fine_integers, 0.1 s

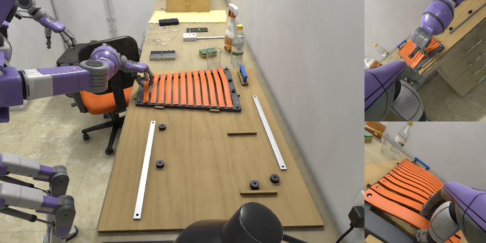R 615 109 829, 25 -13 -96, 87 -40 28, 21, tips 15 28 124, 23 64 125, 7 63 126, -10 36 62. L 303 357 986, 0 0 -100, -82 57 0, 96, tips 15 12 123, 21 -106 124, 4 -106 125, -13 -107 122. Base. Camera 275 -1008 1479, 33 72 -61, 90 -44 -3
61542,10933,82885,24395,15544,2062,2074,1498,2785,12430,2314,6382,12463,723,6336,12550,-952,3633,6222,30348,35652,98561,-14582,27784,-35,9600,1506,1202,12308,2106,-10570,12422,399,-10623,12529,-1252,-10689,12155,0,0,0

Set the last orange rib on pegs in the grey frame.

61544,10945,82980,24395,15546,2068,2277,1500,2638,12431,2303,6447,12481,710,6398,12547,-952,3758,6174,30349,35664,98561,-14583,27783,-37,9600,1505,1201,12308,2110,-10568,12423,398,-10622,12529,-1254,-10690,12154,2,-5,1
